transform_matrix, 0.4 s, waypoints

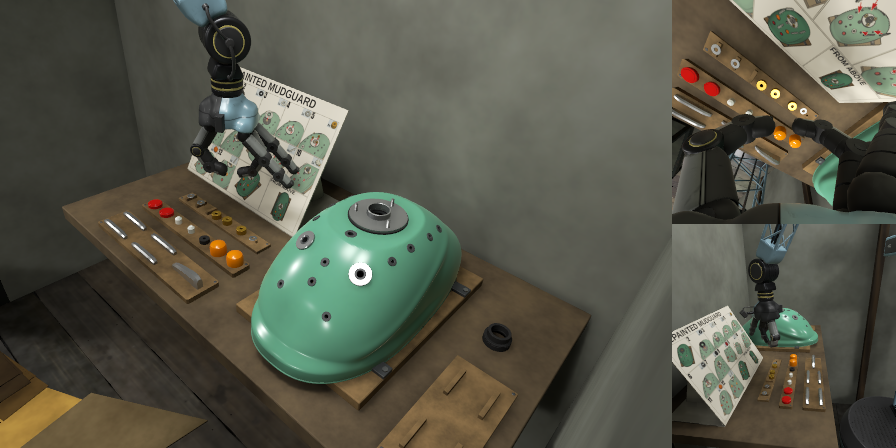R 675 227 138, -1 0 -100, 58 -81 0, 20, tips 0 -23 158, 30 125 157, 0 20 160, -30 124 158. Base. Camera 148 -490 626, 64 52 -57, 66 -74 7
matrix: 0.814 0.581 -0.006 0.675 0.581 -0.814 -0.004 0.227 -0.007 0.000 -1.000 0.138; gripper: 0.020; thumb: 0.000 -0.023 0.158; index: 0.030 0.125 0.157; middle: 0.000 0.020 0.160; ring: -0.030 0.124 0.158
base: 0.000 0.000 0.000

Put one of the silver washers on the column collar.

matrix: 0.933 0.359 0.001 0.665 0.359 -0.933 -0.004 0.340 -0.001 0.004 -1.000 0.056; index: 0.030 0.124 0.156; ring: -0.030 0.125 0.157
